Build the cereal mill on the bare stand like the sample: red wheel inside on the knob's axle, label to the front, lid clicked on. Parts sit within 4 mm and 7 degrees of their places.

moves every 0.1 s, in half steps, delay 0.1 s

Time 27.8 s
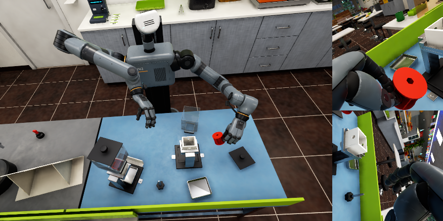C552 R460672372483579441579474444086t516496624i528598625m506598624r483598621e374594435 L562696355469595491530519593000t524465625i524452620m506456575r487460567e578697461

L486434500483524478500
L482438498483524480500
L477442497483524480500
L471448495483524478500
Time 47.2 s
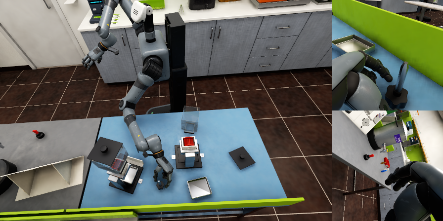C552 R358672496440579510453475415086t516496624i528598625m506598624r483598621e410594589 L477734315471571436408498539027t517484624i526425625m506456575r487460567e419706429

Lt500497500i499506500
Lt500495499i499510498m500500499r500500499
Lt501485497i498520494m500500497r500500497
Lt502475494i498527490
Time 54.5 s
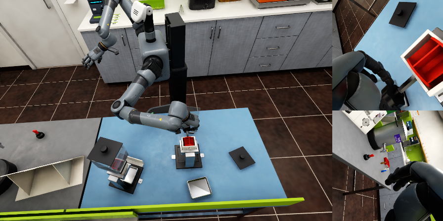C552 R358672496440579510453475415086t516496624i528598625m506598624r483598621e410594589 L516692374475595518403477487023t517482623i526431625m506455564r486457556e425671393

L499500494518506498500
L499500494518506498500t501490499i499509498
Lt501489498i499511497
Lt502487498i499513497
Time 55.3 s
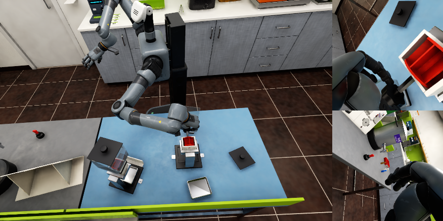C552 R358672496440579510453475415086t516496624i528598625m506598624r483598621e410594589 L515692373477594525403479488022t517482623i526430625m506455564r486457556e425672392

L503500492504502500500
L501500492504502500500
L501498490
L501498490
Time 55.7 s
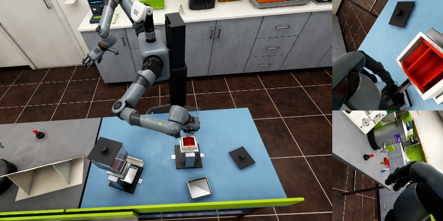C552 R358672496440579510453475415086t516496624i528598625m506598624r483598621e410594589 L516692372477593528403480488022t515482623i526431625m506455564r486457556e426672392

L501500490
L499500490
L499498488
L501498488
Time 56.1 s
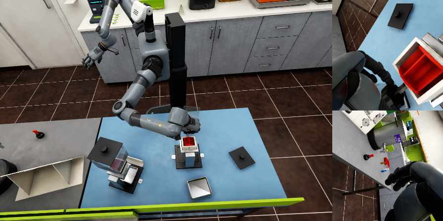C552 R358672496440579510453475415086t516496624i528598625m506598624r483598621e410594589 L516692369477593528403480488022t515482623i526431625m506455564r486457556e427672391

L501500490
L499500490
L499500490
L501500490
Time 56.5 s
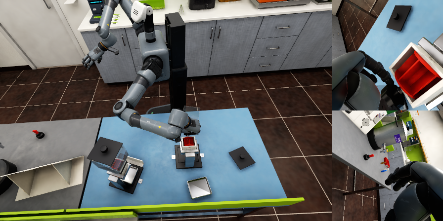C552 R358672496440579510453475415086t516496624i528598625m506598624r483598621e410594589 L516692367477593528403480488022t515482623i526431625m506455564r486457556e428671390

L501500488
L500500486
L500500486
L501500488
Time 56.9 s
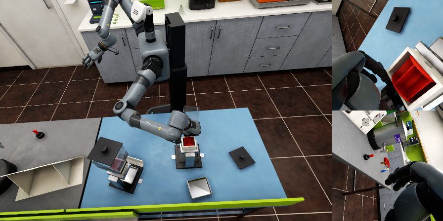C552 R358672497440579510453475415086t516496624i528598625m506598624r483598621e410594589 L516692364477593528403480488022t515482623i525431625m506455564r486457556e429671390

L501500488
L501500490
hold
hold
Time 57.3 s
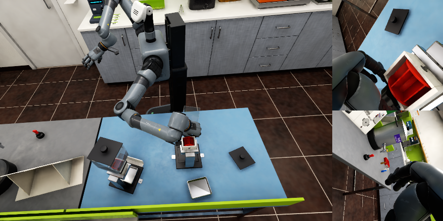C552 R358672496440579510453475415086t516496624i528598625m506598624r483598621e410594589 L516692363477593528403480488022t515482623i525431625m506455564r486457556e429671389

L498500498500500500500
hold
hold
Lt502487498i499514496
Lt501496500i500505499
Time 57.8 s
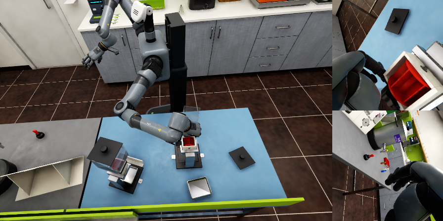C552 R358672497440579510453475415086t516496624i528598625m506598624r483598621e410594589 L516692363477593528403480488022t515482623i526431625m506455564r486457556e429671389

Lt500501500i500499500
Lt500501500i500499500
Lt500502500i500498500
L500498500t500502500i500498500
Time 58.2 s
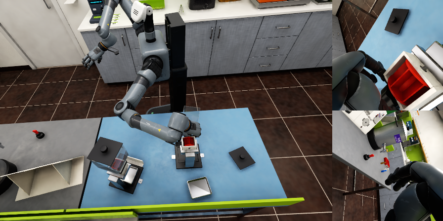C552 R358672496440579510453475415086t516496624i528598625m506598624r483598621e410594589 L516692363477593528403480488026t515484623i526428626m506455564r486457556e429671389

L506482499t501505500i501494500m500500502r500501502
L512466499i501490499m500501505r500501505
L512464503t502502500i501493499m500502507r500501505
L509470509500502502500t501499500i500498499m500501507r500501506
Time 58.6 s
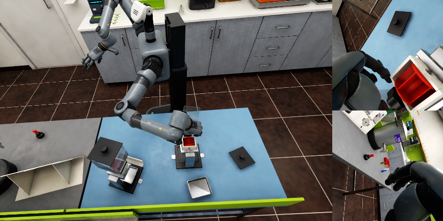C552 R358672496440579510453475415086t516496624i528598625m506598624r483598621e410594589 L518687363477593528403480488033t516488623i527420625m506456568r487459561e431668388

L504478516496516502500i500501500m500500506r500501505
L500486520492530501500r500501504
L499492522492536501500
L499494526492536503500r500500501
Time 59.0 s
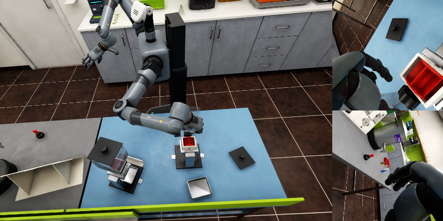C552 R358672496440579510453475415086t516496624i528598625m506598624r483598621e410594589 L518683366481594528403478507032t516487623i527420625m506457574r487460566e428667389

L501496528492536503500m500500501r500500501
L502496530490536503500
L501496528490536503500
L501494526492536501500
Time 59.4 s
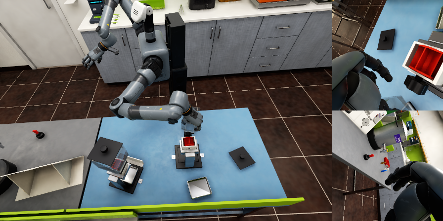C552 R358672496440579510453475415086t516496624i528598625m506598624r483598621e410594589 L519682372486596526409478535032t516487623i527421625m506457575r487460567e424664391

L501494526492536501500
L501496524490536503500
L503496526490536503500
L503494526492536503500
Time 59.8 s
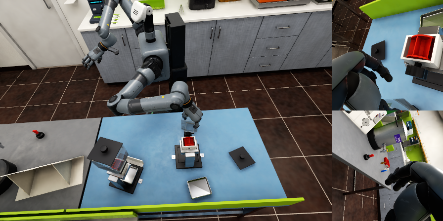C552 R358672496440579510453475415086t516496624i528598625m506598624r483598621e410594589 L519681377492597522423480560032t516487623i527421625m506457575r487460567e423660391

L503494526492536503500
L503494528492536503500
L501496528492536503500
L501496528492536503500
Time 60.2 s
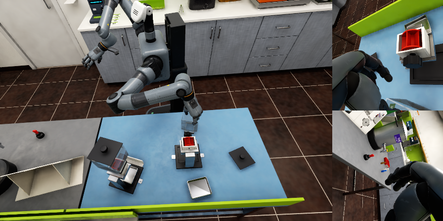C552 R358672496440579510453475415086t516496624i528598625m506598624r483598621e410594589 L520680382495598518442483580032t516487623i527421625m506457575r487460567e426653389

L501496526490536503500
L503496524490536503500
L501496526492536503500
L501496528492536503500e540462485
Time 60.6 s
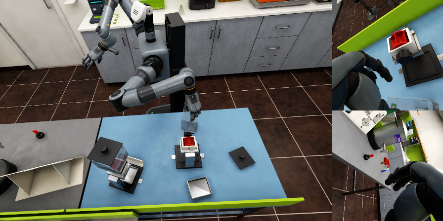C552 R358672496440579510453475415086t516496624i528598625m506598624r483598621e410594589 L520680387498599512467488594032t516487623i527421625m506457575r487460567e433646386

L501496528490536503500e541442491
L503498528490536503500e544430497
L503498528492536503500e548432500
L505498526492536503500e553438502
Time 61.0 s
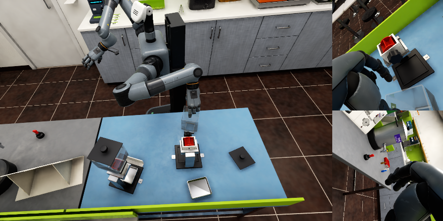C552 R358672497440579510453475415086t516496624i528598625m506598624r483598621e410594589 L520679393498600506494494600032t516487623i527421625m506457575r487460567e442632385

L503502524492536503500e553446504
L501506522492534503500e547456504
L502512518494524503500e537470504
L502518514498512500500e525484503
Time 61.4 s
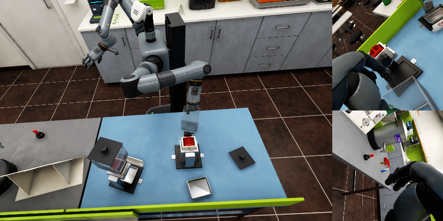C552 R358672496440579510453475415086t516496624i528598625m506598624r483598621e410594589 L520680397497600501518500598032t516487623i527421625m506457575r487460567e453623386

L501522510500504500500e514490502
L500524504e510490503
L500516502
hold
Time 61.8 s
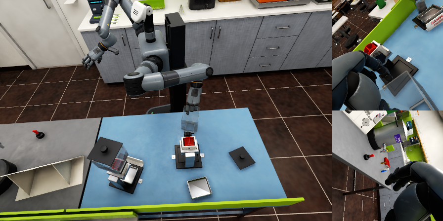C552 R358672496440579510453475415086t516496624i528598625m506598624r483598621e410594589 L520685398497600501520500598032t516487623i527421625m506457575r487460567e455621386

hold
hold
Lt500502500i500497500m500500501
Lt500513501i502484498m500496512r500500506
Lt500527498i503472494m500472534r500490528
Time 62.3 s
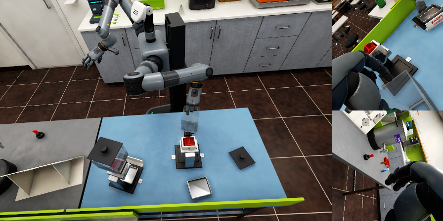C552 R358672496440579510453475415086t516496624i528598625m506598624r483598621e410594589 L520685398497600501520500598038t516490624i527416625m506456578r487460568e455621386

Lt500542486i504458484m500435536r497452547
Lt501536483m500421519r494425535
Lt501523485i502481489m500444500r494426510
Li501491494m500475493
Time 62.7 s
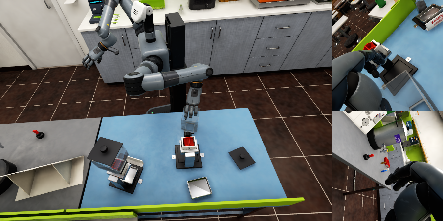C552 R358672496440579510453475415086t516496624i528598625m506598624r483598621e410594589 L520685398497600501520500598096t517533610i531375610m506379613r482391614e455621386

Lt500504496m500490495r498483493
Lm500494497r499490494
L500506500t500495504i499506505m500504505r500503504
L502520498t500491509i499512510m500511510r501510509
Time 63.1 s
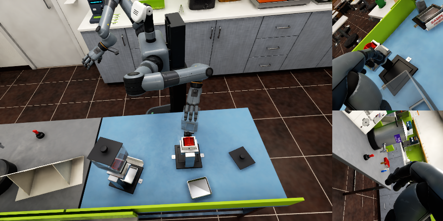C552 R358672496440579510453475415086t516496624i528598625m506598624r483598621e410594589 L520685398497600501520500598096t517536607i532371608m506371609r480372607e455621386

L502530498t500488509i499512510m500512510r501512509
L500532498498500500500t500488507i499513509m500513509r501513508
L500532498t500489505i498514508m500513507r501513506
L500532500i499514507m500513505r501512505
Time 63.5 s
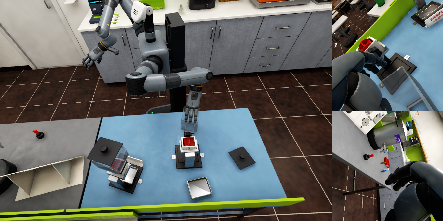C552 R358672496440579510453475415086t516496624i528598625m506598624r483598621e410594589 L520692398497600500520501598096t517522618i530388620m506387622r482389619e458621386

L498530500i499506503m500506502r500503502
L498526500t500497502i500504502m500504501r500503501
L498522500t500503499i500501501r500502501
L498516502t500492502i499508502m500506501r500503501
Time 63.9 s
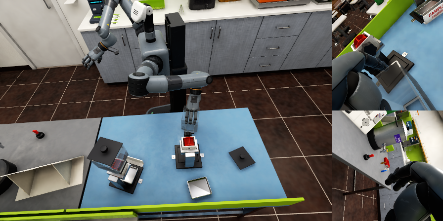C552 R358672497440579510453475415086t516496624i528598625m506598624r483598621e410594589 L520697398497600500520501598096t517522618i529391622m506394624r482395621e459621385

L498514502t500487504i499510503
Lt501490504i499507502m500502500r500499500
Lt501497501i500504501r500501500
Lr500501500
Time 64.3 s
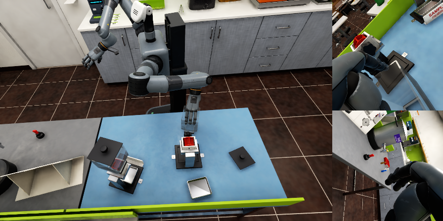C552 R358672497440579510453475415086t516496624i528598625m506598624r483598621e410594589 L519697398497600498520503598096t516520619i529391622m506395624r482395621e460621385

Li500505502r500501500
hold
hold
Lt500498501
L500504502
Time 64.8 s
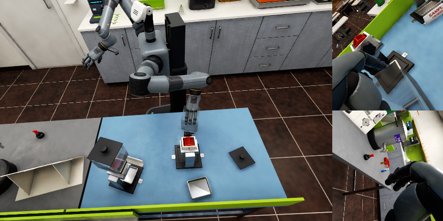C552 R358672497440579510453475415086t516496624i528598625m506598624r483598621e410594589 L519698398496600498520503598096t517521618i529391622m506396624r482395621e460622385

L502494502
L502484502
L500474500
L498472500t500492502i500506502m500506500
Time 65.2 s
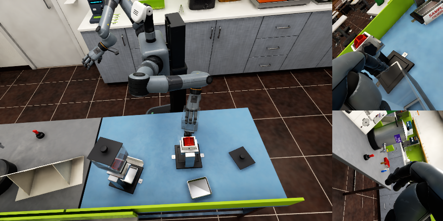C552 R358672496440579510453475415086t516496624i528598625m506598624r483598621e410594589 L520695398497600500520501598096t517521618i529395624m506396624r482396621e458621386

L498476502t500491503i499507502r500501500
L500486502t500492503i500506502m500502501
Lt500493502i500504501m500500501r500501500
L500502500t500501501i501494498m500496500
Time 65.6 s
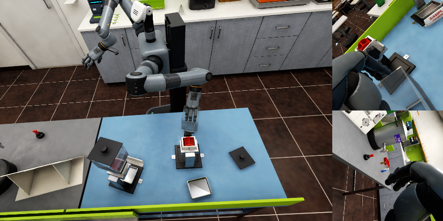C552 R358672496440579510453475415086t516496624i528598625m506598624r483598621e410594589 L519692398497600500520501598093t517512621i528403626m506401625r482396621e457621386

L500502500t500501501
Lt500501501
Lt500497501
Lt500492502i500505501m500502500
